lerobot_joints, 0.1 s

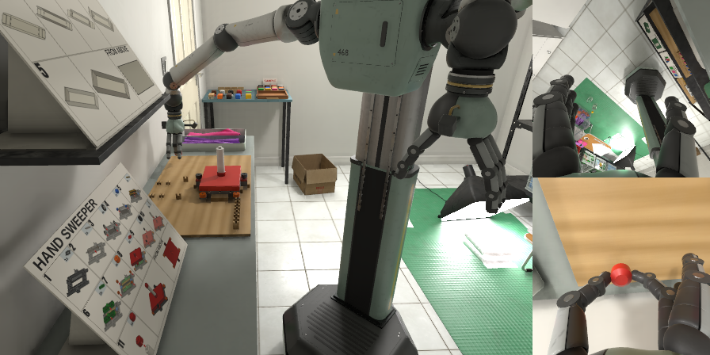R joints 34 83 -82 50 -46 26 19, 250 -786 875, 2 2 -100, 69 72 3, 26, tips 0 -22 144, 23 89 140, 0 21 146, -23 87 140. L joints -31 133 20 119 -56 23 -125, 454 358 1159, 0 0 -100, 0 -100 0, 126, tips 0 76 145, 23 -74 147, 0 -74 147, -23 -74 147. Torso joints 884. Base. Camera 1031 502 1400, -66 -63 -41, -69 72 0
{"right_j1.pos": 34.3, "right_j2.pos": 83.4, "right_j3.pos": -82.4, "right_j4.pos": 49.5, "right_j5.pos": -46.1, "right_j6.pos": 25.5, "right_j7.pos": 19.4, "right_grip.pos": 20, "right_thumb_x.pos": 0.0, "right_thumb_y.pos": -22.4, "right_thumb_z.pos": 144.4, "right_index_x.pos": 23.0, "right_index_y.pos": 88.7, "right_index_z.pos": 139.9, "right_middle_x.pos": 0.0, "right_middle_y.pos": 20.8, "right_middle_z.pos": 146.1, "right_ring_x.pos": -23.0, "right_ring_y.pos": 87.1, "right_ring_z.pos": 140.4, "left_j1.pos": -30.6, "left_j2.pos": 132.9, "left_j3.pos": 20.2, "left_j4.pos": 118.7, "left_j5.pos": -56.4, "left_j6.pos": 22.9, "left_j7.pos": -125.0, "left_grip.pos": 100, "left_thumb_x.pos": 0.0, "left_thumb_y.pos": 75.7, "left_thumb_z.pos": 144.9, "left_index_x.pos": 23.0, "left_index_y.pos": -74.1, "left_index_z.pos": 146.5, "left_middle_x.pos": 0.0, "left_middle_y.pos": -74.1, "left_middle_z.pos": 146.5, "left_ring_x.pos": -23.0, "left_ring_y.pos": -74.1, "left_ring_z.pos": 146.5, "t1.pos": 884.3, "forward.pos": 0.0, "left.pos": 0.0, "turn_left.pos": 0.0}

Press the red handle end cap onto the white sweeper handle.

{"right_j1.pos": 32.8, "right_j2.pos": 91.0, "right_j3.pos": -80.3, "right_j4.pos": 66.6, "right_j5.pos": -44.2, "right_j6.pos": 19.6, "right_j7.pos": 27.1, "right_grip.pos": 9, "right_thumb_x.pos": 0.0, "right_thumb_y.pos": -6.1, "right_thumb_z.pos": 138.7, "right_index_x.pos": 23.0, "right_index_y.pos": 83.7, "right_index_z.pos": 142.9, "right_middle_x.pos": 0.0, "right_middle_y.pos": -3.2, "right_middle_z.pos": 136.2, "right_ring_x.pos": -23.0, "right_ring_y.pos": 80.1, "right_ring_z.pos": 144.4, "left_j1.pos": -30.7, "left_j2.pos": 133.0, "left_j3.pos": 20.2, "left_j4.pos": 118.6, "left_j5.pos": -56.3, "left_j6.pos": 23.0, "left_j7.pos": -125.1, "left_grip.pos": 100, "left_thumb_x.pos": 0.0, "left_thumb_y.pos": 75.8, "left_thumb_z.pos": 144.9, "left_index_x.pos": 23.0, "left_index_y.pos": -74.1, "left_index_z.pos": 146.5, "left_middle_x.pos": 0.0, "left_middle_y.pos": -74.1, "left_middle_z.pos": 146.5, "left_ring_x.pos": -23.0, "left_ring_y.pos": -74.1, "left_ring_z.pos": 146.5, "t1.pos": 884.3, "forward.pos": 0.0, "left.pos": 0.0, "turn_left.pos": 0.0}
